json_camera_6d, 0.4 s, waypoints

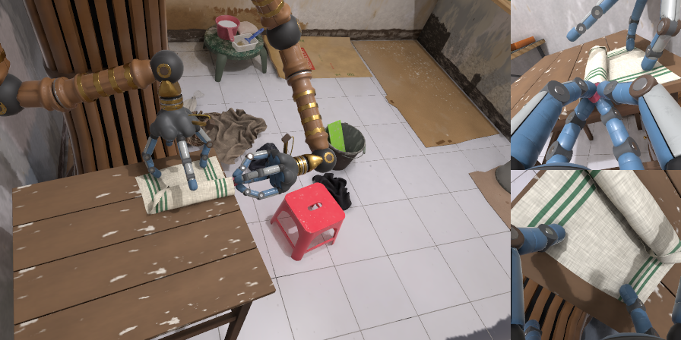R -215 -9 1005, 2 87 49, -91 21 -35, 110, tips 0 -64 179, 144 0 159, 0 65 179, -146 0 158. L -45 29 1001, -91 22 -35, -27 -95 12, 12, tips 0 16 177, 13 0 179, -1 -16 176, -10 0 180. Camera 1540, 15 -62 -77
{"right": {"position": [-0.215, -0.009, 1.005], "rotation": [0.407, 0.438, -0.802, -0.913, 0.211, -0.349], "gripper": 0.110, "thumb": [0.000, -0.064, 0.179], "index": [0.144, 0.000, 0.159], "middle": [0.000, 0.065, 0.179], "ring": [-0.146, 0.000, 0.158]}, "left": {"position": [-0.045, 0.029, 1.001], "rotation": [0.304, -0.203, -0.931, -0.272, -0.955, 0.119], "gripper": 0.012, "thumb": [0.000, 0.016, 0.177], "index": [0.013, 0.000, 0.179], "middle": [-0.001, -0.016, 0.176], "ring": [-0.010, 0.000, 0.180]}}

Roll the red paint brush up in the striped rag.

{"right": {"position": [-0.216, -0.007, 1.006], "rotation": [0.405, 0.439, -0.802, -0.914, 0.213, -0.345], "gripper": 0.111, "thumb": [0.000, -0.065, 0.179], "index": [0.146, 0.000, 0.158], "middle": [-0.003, 0.066, 0.179], "ring": [-0.146, 0.000, 0.158]}, "left": {"position": [-0.047, 0.029, 1.007], "rotation": [0.223, -0.453, -0.863, -0.344, -0.865, 0.365], "gripper": 0.000, "thumb": [0.000, -0.004, 0.164], "index": [-0.023, 0.000, 0.153], "middle": [0.000, 0.012, 0.156], "ring": [0.026, 0.000, 0.151]}}
